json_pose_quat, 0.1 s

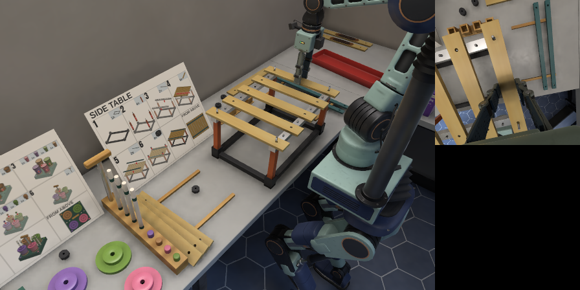R 342 -139 215, 2 -1 -100, 5 -100 1, 40. Base. Camera -172 908 880, 49 -55 -67, -75 -67 0
{"arm": {"position": [0.342, -0.139, 0.215], "rotation": [0.004, 1.000, 0.024, 0.011], "gripper": 0.040}, "base": [0.000, 0.000, 0.000]}

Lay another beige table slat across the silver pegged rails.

{"arm": {"position": [0.342, -0.139, 0.214], "gripper": 0.055}}
